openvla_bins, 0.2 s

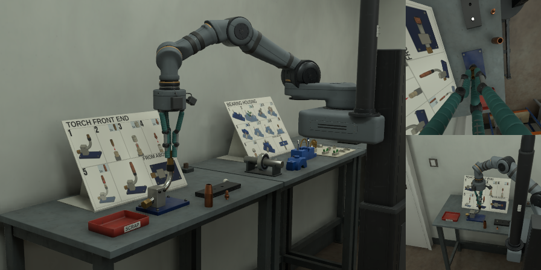R -101 57 1576, 0 99 15, 99 1 -11, 10. Base. Camera 1306, 0 -99 -15

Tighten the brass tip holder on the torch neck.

128 128 128 127 213 141 0 128 128 128
